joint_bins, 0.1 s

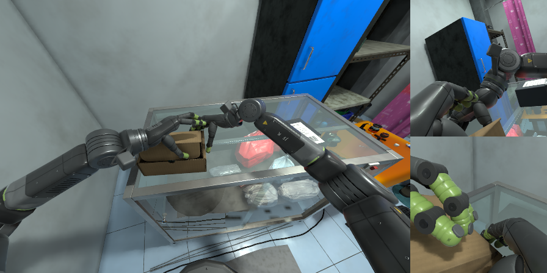R joints 81 16 -60 80 -90 61 -162, 547 98 54, -38 47 -80, 71 70 7, 96, tips 15 -13 123, 21 97 126, 4 106 126, -13 107 122, -28 104 102. L joints 54 62 -38 132 62 -31 38, 477 99 127, 28 -66 -70, -70 36 -62, 96, tips 16 8 122, 21 -106 124, 4 -106 125, -13 -107 122, -28 -103 103. Torso joints 157. Base. Head 8 32. Camera 185 14 426, 71 12 -69, 14 -99 -3

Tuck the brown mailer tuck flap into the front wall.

128 128 128 128 128 128 128 255 128 128 128 128 128 128 128 128 128 128 128 128 128 128 128 128 128 128 128 128 128 128 255 128 128 128 128 128 128 128 128 128 128 128 128 128 128 128 128 128 128 128 128 128
